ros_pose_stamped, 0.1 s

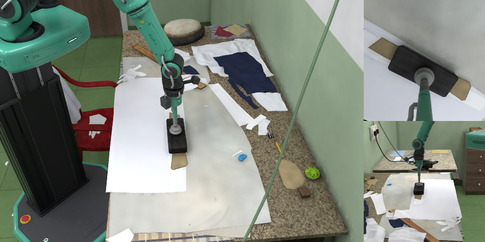R 485 260 44, 0 0 -100, 98 -19 0, 40. Camera 1146 -456 944, -50 56 -66, 76 65 -2
pose: {position: {x: 0.4848, y: 0.2600, z: 0.0441}, orientation: {x: -0.771, y: -0.637, z: -0.002, w: 0.000}}
gripper: {position: 0.0400}

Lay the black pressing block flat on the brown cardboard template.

pose: {position: {x: 0.4845, y: 0.2596, z: 0.0778}, orientation: {x: -0.771, y: -0.637, z: 0.000, w: 0.000}}
